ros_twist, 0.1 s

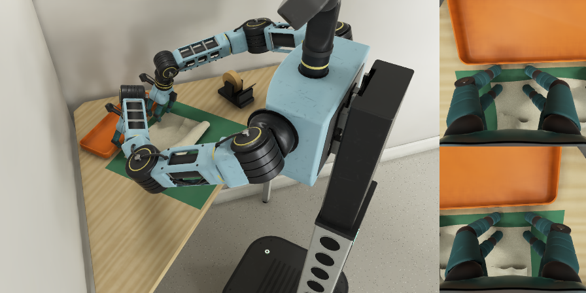R 588 -82 864, 24 0 -97, 0 -100 0, 36, tips 19 -26 131, 19 26 131, -19 26 131, -19 -26 131. L 587 90 864, 24 0 -97, 0 -100 0, 36, tips 19 26 131, 19 -26 131, -19 -26 131, -19 26 131. Base. Camera -164 804 1884, 34 -60 -72, -87 -50 0

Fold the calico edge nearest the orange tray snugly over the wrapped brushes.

right_twist: {linear: {x: 0.000, y: 0.000, z: 0.000}, angular: {x: 0.00, y: 0.00, z: 0.00}}
right_gripper: {position: 0.036}
right_thumb: {thumb_x: 0.000, thumb_y: 0.000, thumb_z: 0.000}
right_index: {index_x: 0.000, index_y: 0.000, index_z: 0.000}
right_middle: {middle_x: 0.000, middle_y: 0.000, middle_z: 0.000}
right_ring: {ring_x: 0.000, ring_y: 0.000, ring_z: 0.000}
left_twist: {linear: {x: 0.000, y: 0.000, z: 0.000}, angular: {x: 0.00, y: 0.00, z: 0.00}}
left_gripper: {position: 0.035}
left_thumb: {thumb_x: 0.000, thumb_y: 0.000, thumb_z: 0.000}
left_index: {index_x: 0.000, index_y: 0.000, index_z: 0.000}
left_middle: {middle_x: 0.000, middle_y: 0.000, middle_z: 0.000}
left_ring: {ring_x: 0.000, ring_y: 0.000, ring_z: 0.000}
cmd_vel: {linear: {x: 0.000, y: 0.000}, angular: {z: 0.00}}
